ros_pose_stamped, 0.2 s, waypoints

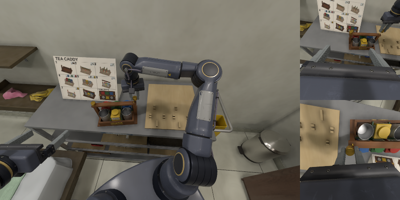R 482 -124 175, 0 0 -100, 22 97 0, 24. L 318 214 322, 78 -33 -53, -39 -92 0, 110. Base. Camera 42 -30 691, 58 -25 -77, -39 -92 0
right_pose: {position: {x: 0.4820, y: -0.1242, z: 0.1745}, orientation: {x: 0.112, y: 0.994, z: 0.001, w: 0.001}}
right_gripper: {position: 0.0242}
left_pose: {position: {x: 0.3182, y: 0.2136, z: 0.3217}, orientation: {x: 0.857, y: -0.174, z: 0.475, w: 0.096}}
left_gripper: {position: 0.1100}
base: {forward: 0.0000, left: 0.0000, turn_left: 0.000}

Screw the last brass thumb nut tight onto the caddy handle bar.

right_pose: {position: {x: 0.4808, y: -0.1145, z: 0.1708}, orientation: {x: 0.111, y: 0.994, z: 0.003, w: -0.001}}
right_gripper: {position: 0.0002}
left_pose: {position: {x: 0.3185, y: 0.2130, z: 0.3217}, orientation: {x: 0.857, y: -0.174, z: 0.475, w: 0.096}}
base: {forward: 0.0002, left: -0.0008, turn_left: 0.001}
